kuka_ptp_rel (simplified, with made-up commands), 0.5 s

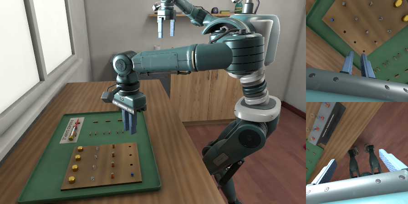R joints 103 10 -68 85 -78 115 -100, 417 -3 331, 0 0 -100, 0 -100 0, 110. L joints 81 118 -90 111 -88 81 -113, 213 571 101, 0 0 -100, 97 -26 0, 20. Torso joints 378. Base. Camera -187 1048 442, 51 -77 -38, -84 -55 0

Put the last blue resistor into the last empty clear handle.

L: PTP_REL {A1 -1.08, A2 3.98, A3 -7.13, A4 -13.43, A5 2.36, A6 -7.19, A7 -18.17}
